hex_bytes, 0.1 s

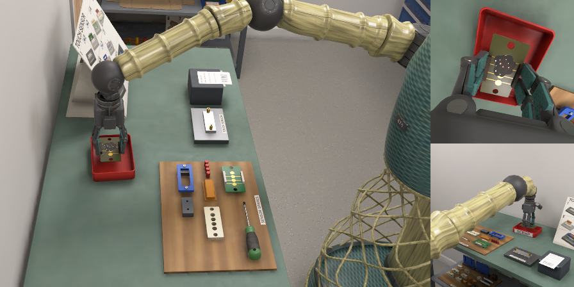R -207 1002 1184, 0 100 0, 98 0 19, 57. Base. Camera 1066, 6 63 77, 100 -10 0

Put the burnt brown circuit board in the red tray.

7F381186B8007FF7E4925800800800
